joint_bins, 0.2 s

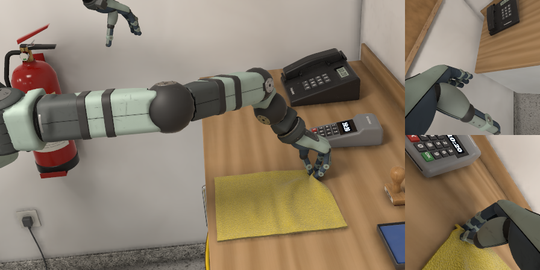R joints 91 52 75 55 54 19 -43, 603 -518 15, 0 0 -100, 70 -71 0, 0, tips 12 30 105, 18 42 105, 4 44 106, -11 39 103. L joints 146 5 55 93 56 -17 -3, 534 25 267, 0 0 -100, -100 0 0, 81, tips 13 10 103, 18 -89 104, 3 -89 105, -11 -90 102. Torso joints 727. Camera -231 -1049 686, 59 63 -49, 68 -72 -10

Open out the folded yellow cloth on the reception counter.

133 132 129 138 134 132 132 0 128 128 128 128 128 128 128 128 128 128 128 128 128 128 128 129 128 128 128 255 128 128 128 128 128 128 128 128 128 128 128 128 128
